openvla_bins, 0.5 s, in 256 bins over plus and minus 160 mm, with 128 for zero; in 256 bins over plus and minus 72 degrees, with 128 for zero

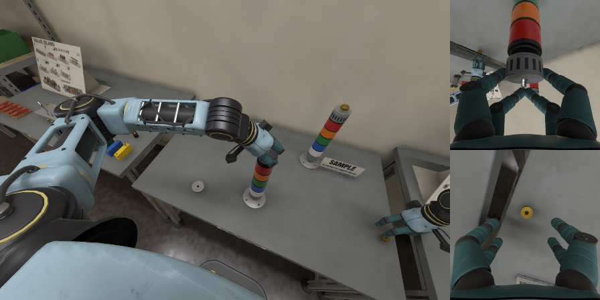R 602 275 594, 1 63 78, -100 5 -3, 80, tips 19 -48 131, 19 48 131, -19 48 131, -19 -48 131. L 138 -4 490, 64 25 73, -40 -70 59, 48, tips 19 31 131, 19 -33 131, -19 -5 130, -19 5 130. Base. Camera 711, 0 -63 -78

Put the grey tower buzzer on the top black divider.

128 128 128 128 128 128 182 128 128 128 128 128 128 128 128 128 128 128 128 128 132 133 128 128 128 75 128 128 128 128 128 128 128 128 128 128 128 128 128 128 128
